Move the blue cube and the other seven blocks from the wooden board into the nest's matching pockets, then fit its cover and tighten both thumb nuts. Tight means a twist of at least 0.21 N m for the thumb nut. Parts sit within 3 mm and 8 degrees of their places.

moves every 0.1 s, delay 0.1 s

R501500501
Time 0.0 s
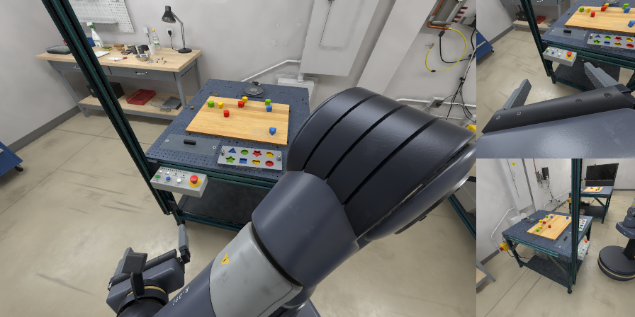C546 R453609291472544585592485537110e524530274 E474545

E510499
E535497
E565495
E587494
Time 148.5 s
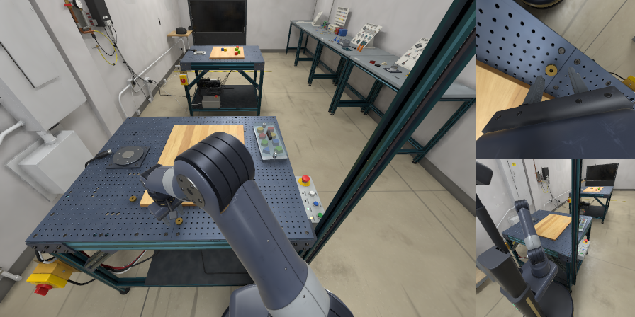C544 R440664337500600500437500423050e491553295 E500543

hold
R502505501
R505514503
R505519504
R504520503
R503515501
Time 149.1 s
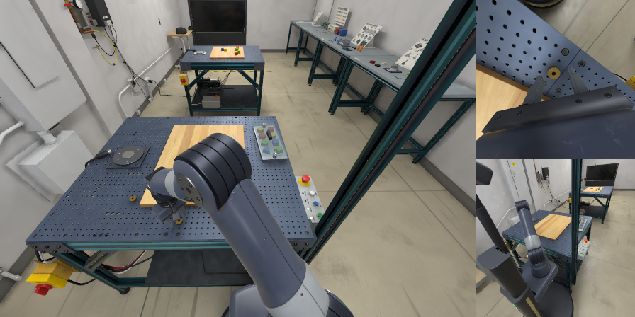C544 R441669339500600500437500423050e489556298 E500543

hold
R501501499
hold
R500499499500500500460
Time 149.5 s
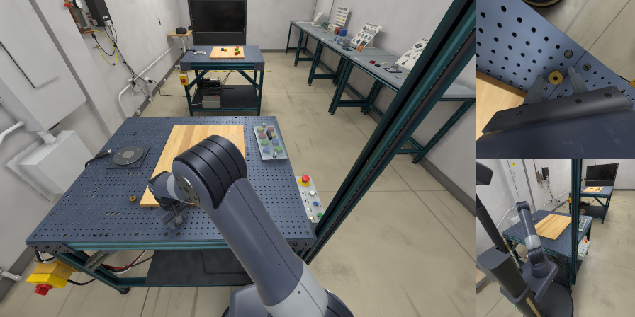C544 R441674339500600500437500423050e488557299 E500543

R501499500500500500460
R501499500500500500460
R501499499500500500464
hold
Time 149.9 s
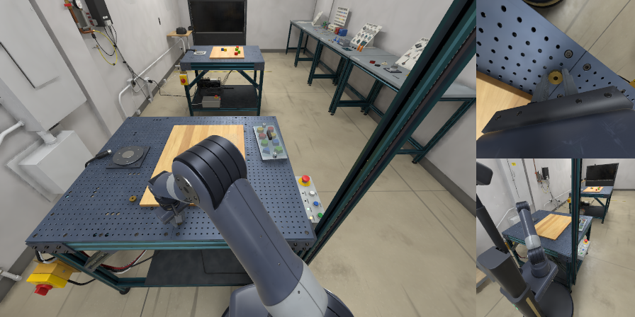C544 R441673339500600500437500423027e488557299 E500543

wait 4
R501499500
hold
hold
R501500500
hold
hold
R501497500
R501491500e500492500
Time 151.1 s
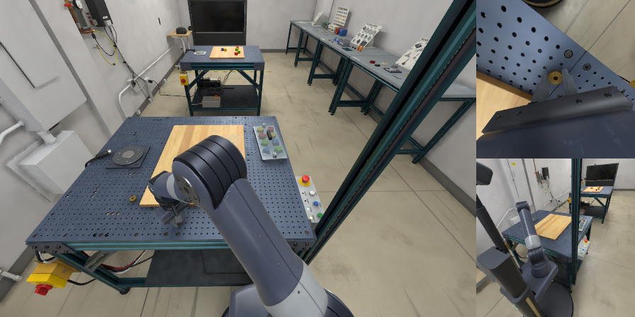C544 R441673339500600500437500423027e488558299 E500543

R501483500e499484500
R501477499e500478500
R501473499e501476498
R501474499e501477499
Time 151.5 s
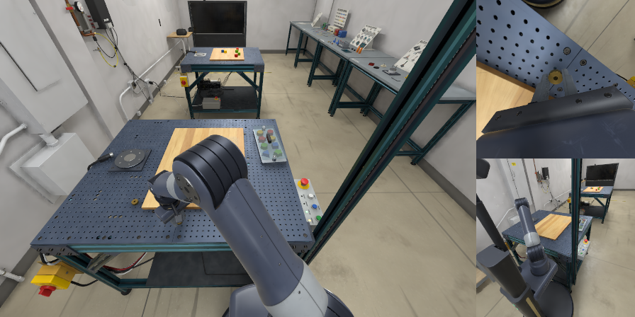C544 R442673339500600500437500423027e488558299 E500543

R501477500e500479500
R501479500e499480500
R501480500e499480500
R501483499e498482501
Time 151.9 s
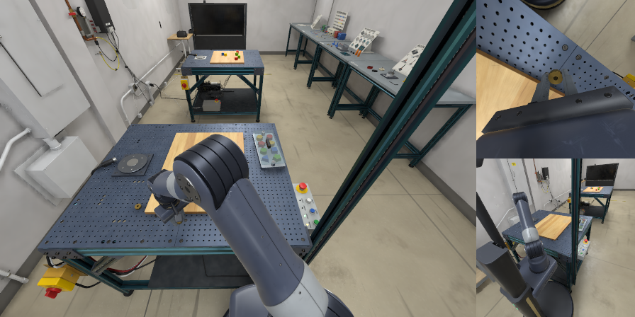C544 R442672339500600500437500423027e489558299 E500543

R501491499e497489502
hold
hold
hold
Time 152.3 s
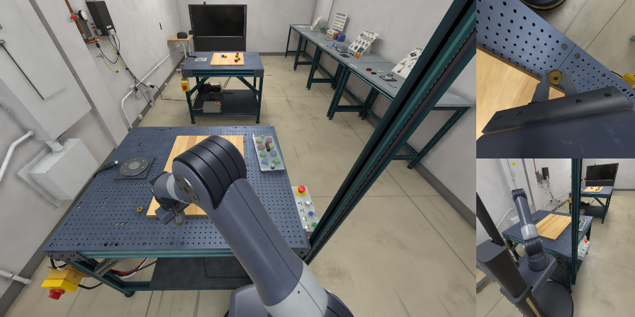C544 R442674339500600500437500423027e488558299 E500543

hold
R506492504
R512486510
R522486518500497500500
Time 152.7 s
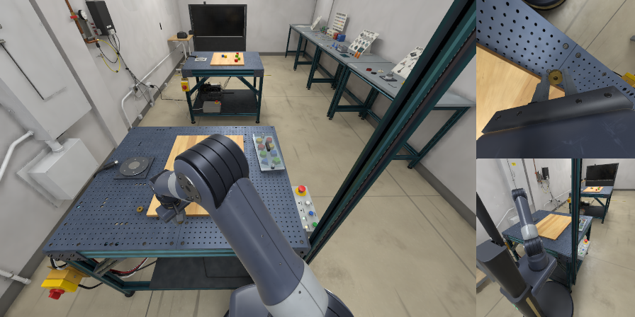C544 R443672340500600500437501423027e489557299 E500543

R531491525500493500500
R538495531500489500500
R541498533500485500500
R542499535500482500500
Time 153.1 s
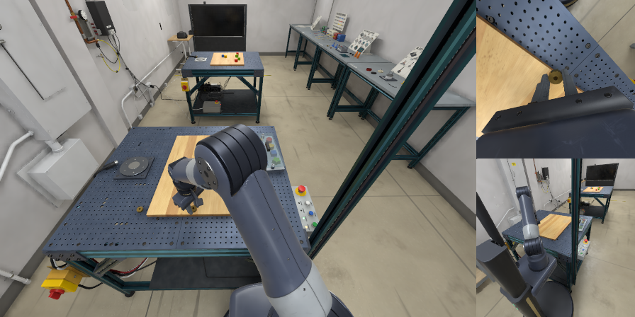C544 R457669352500600500447500415027e496554303 E500543

R542499535501480500500
R542499535501478500500
R541499533501477500500
R542499533500476499500
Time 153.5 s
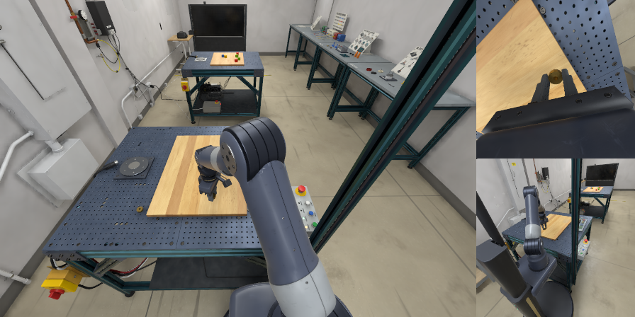C544 R475669367500600500476500403027e505555310 E500543

R542499534500475499500
R542499534501474500500
R542499534501473500500
R541499533500473500500
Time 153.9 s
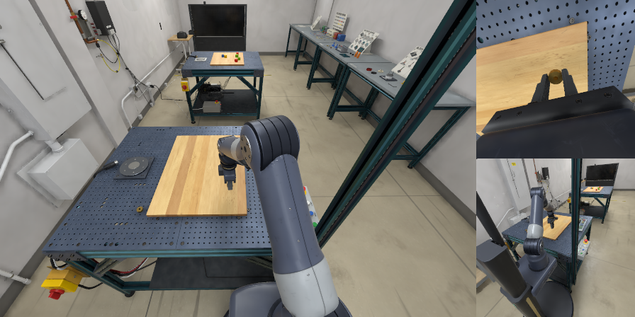C544 R493669382500600500514500401027e514558318 E500543

R541499533500474500500
R541499533501474500500
R542499534501473500500
R542499534501474500500
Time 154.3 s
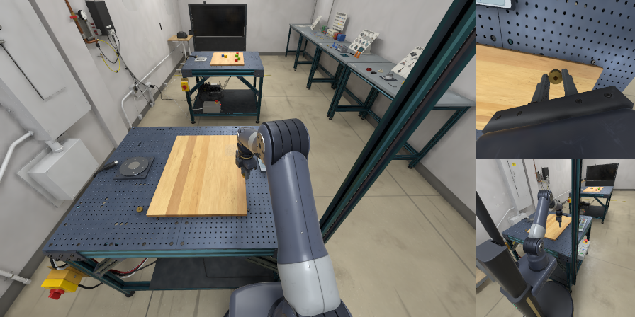C544 R511669397500600500552500415027e523564326 E500543

R542499533501475500500
R542499533501476500500
R540499533501478499500
R541500533501480499500
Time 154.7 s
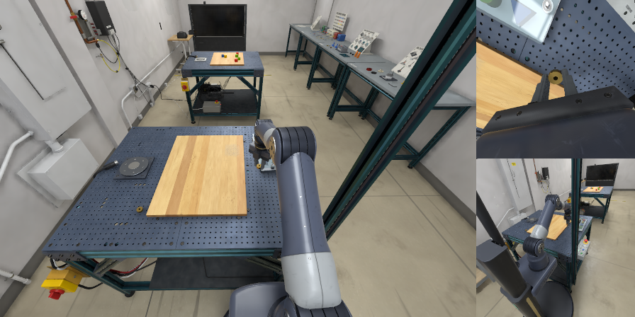C544 R529668412500600500579500439027e532574334 E500543

R540503532500482500500
R535507528500485500500
R526512522501489500500
R518515514501492500500
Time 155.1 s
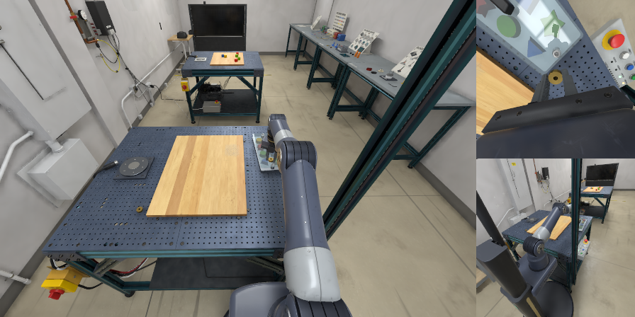C544 R545671425500600500592499461027e540591342 E500543

R510516507501494500500
R504510502
hold
R500499499
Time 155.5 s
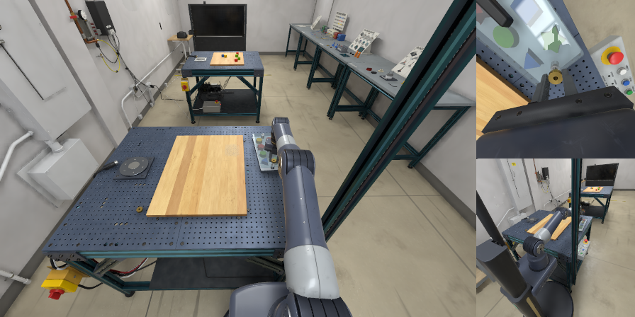C544 R549677428500600501595500468027e543601345 E500543

hold
hold
R500501500
R500503502
R500504501
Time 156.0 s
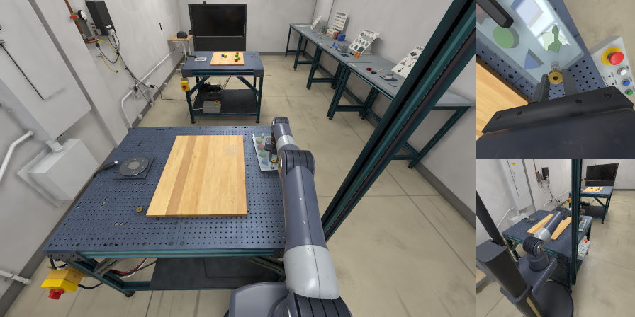C544 R548677429500600501595500467027e543602345 E500543

R500504500
R501503499500500500500
R501503499
R501502499
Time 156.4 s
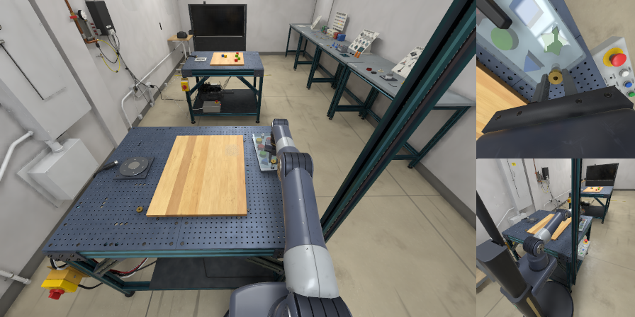C544 R549679429500600501595500467027e543605346 E500543

R500502499
R500502499
R500501499
R500499499
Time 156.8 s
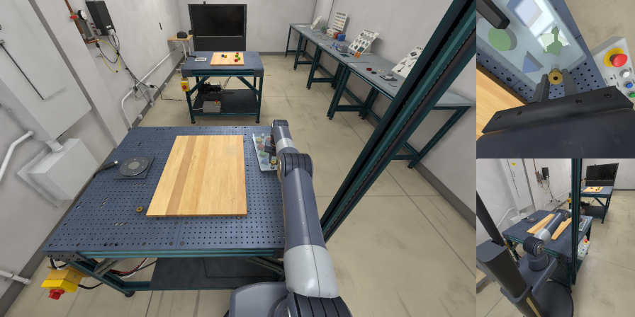C544 R549680429501600500595500467027e543606346 E500543

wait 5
R500499499500506500500
R500499499500514500500
R500499499500530500500
R500499499500545500500
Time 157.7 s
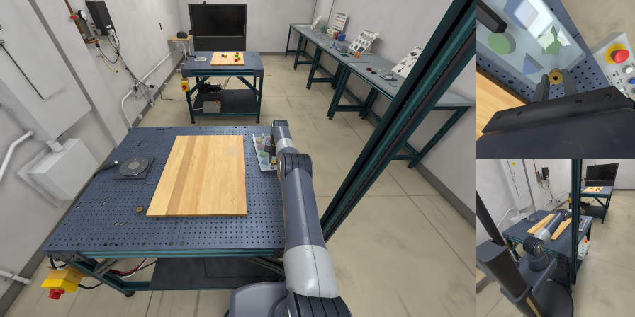C544 R549680429501600500591500458027e543606346 E500543

R500499499500553500500
R500499499500555500500
R500499499500554500500
R500499499500553500500
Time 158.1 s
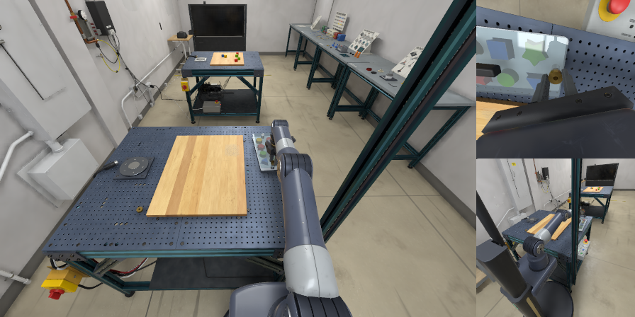C544 R549680429501600500538500407027e543606346 E500543

R500499499501555501500
R500499499501554501500
R500499499500554500500
R500499499500555500500
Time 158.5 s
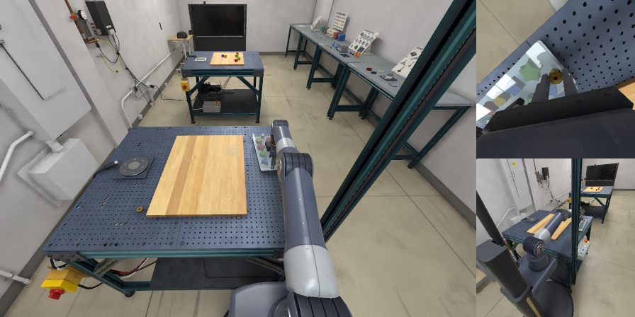C544 R549680429500600501460501409027e543605346 E500543

R500499499500554500500
R500499499500553501500
R500499499500554501500
R500499499500555500500
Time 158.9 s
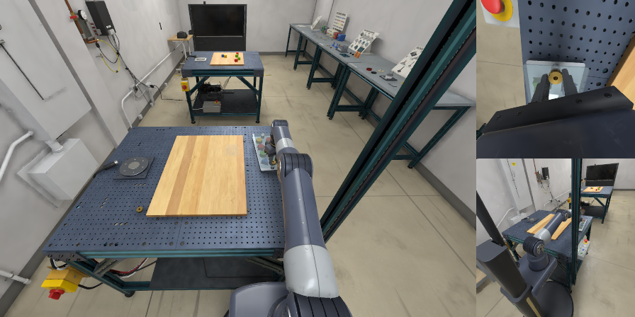C544 R549680429501600500406501467027e543606346 E500543

R500499499500555501500
R500499499500555501500
R500499499500554500500
R500499499500553500500
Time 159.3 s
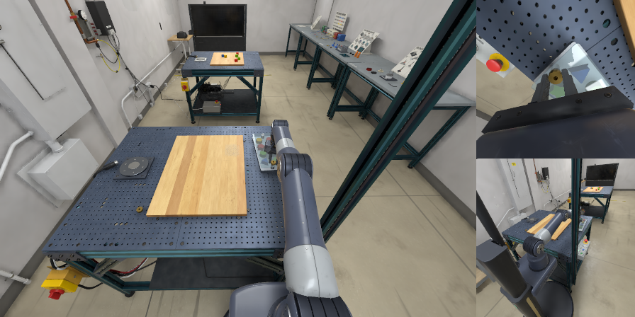C544 R549680429500600500412500548027e543606346 E500543

R500499499500553500500
R500499499500555500500
R500499499500554500500
R500499499500554500500
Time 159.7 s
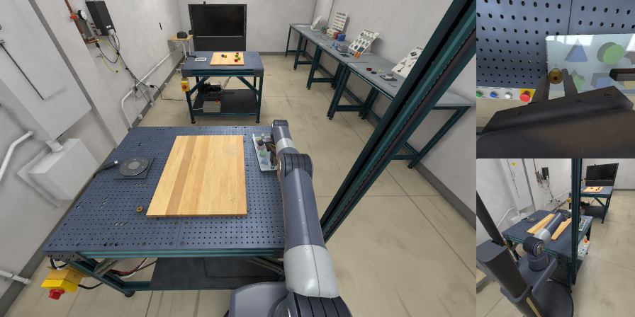C544 R549680429500600500474500597027e543606346 E500543

R500499499500553500500
R500499499500553500500
R500499499500554500500
R500499499500554501500
